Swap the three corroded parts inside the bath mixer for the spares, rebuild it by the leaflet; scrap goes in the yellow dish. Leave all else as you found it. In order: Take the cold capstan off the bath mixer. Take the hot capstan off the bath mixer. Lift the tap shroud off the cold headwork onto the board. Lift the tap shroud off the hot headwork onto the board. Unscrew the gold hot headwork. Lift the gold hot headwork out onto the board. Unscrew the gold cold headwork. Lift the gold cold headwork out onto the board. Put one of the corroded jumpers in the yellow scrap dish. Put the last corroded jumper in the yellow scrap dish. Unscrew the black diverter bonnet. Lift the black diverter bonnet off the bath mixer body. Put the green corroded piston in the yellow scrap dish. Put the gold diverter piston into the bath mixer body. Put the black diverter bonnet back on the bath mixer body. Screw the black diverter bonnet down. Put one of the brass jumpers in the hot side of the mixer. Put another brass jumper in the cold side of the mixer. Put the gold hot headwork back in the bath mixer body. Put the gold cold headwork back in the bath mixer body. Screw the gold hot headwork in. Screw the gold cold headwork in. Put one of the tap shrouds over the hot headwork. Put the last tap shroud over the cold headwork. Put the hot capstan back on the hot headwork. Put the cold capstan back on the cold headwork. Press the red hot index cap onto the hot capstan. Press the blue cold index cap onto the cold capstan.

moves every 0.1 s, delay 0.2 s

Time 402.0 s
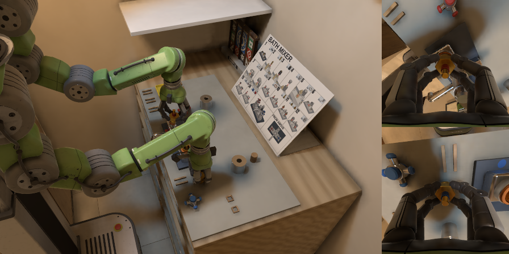C546 R508716399500600500474500596015t519485645i518516646m482515646r482484646e441660362 L485701458500600500597500474021t520518645i518481646m482482646r482518646e410652446

Ri501458473m501461475r501540475 L498492502500475500500t499506501i500494501m500493501r500507501
Ri501458473m501461475r501540475 L497495502500459500500
Ri501458473m501461475r501540475 L498497501500447500500t500501501m500499501
Ri501458473m501460475r501540475 L499498500500442500500
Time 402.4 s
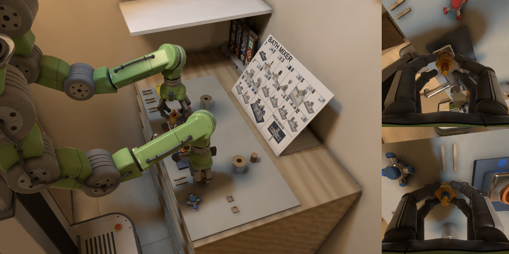C546 R509716399500600500474500596015t519485645i518516646m482515646r482484646e441660362 L485698459500600500600500500034t518525646i518475646m482474646r482525646e410650446

Ri501458473m501460475r501540474 L499499500500441500500
Ri501458473m501460475r501540474 L499500500500441500500
Ri501458473m501461475r501540475 L499500500500441500500
Ri501458473m501461475r501540475 L499499499500441500500
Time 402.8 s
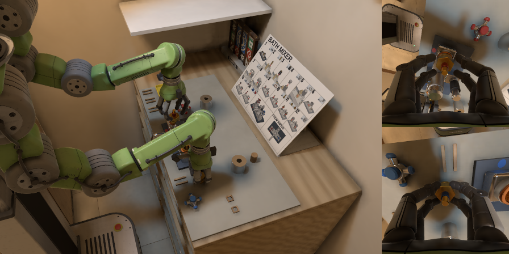C546 R508716399500600500474500596015t519485645i518516646m482515646r482484646e441660362 L485697459500600500566500575036t519526647i518474646m482474647r482526646e409646446

Ri501458473m502461475r502540474 L499499499500441500500e500493500
Ri502458473m502460475r502540474 L499499500500441500500
Ri502458473m502460475r502540474 L499499500500441500500
Ri502458473m502460475r502540474 L498500500500441500500
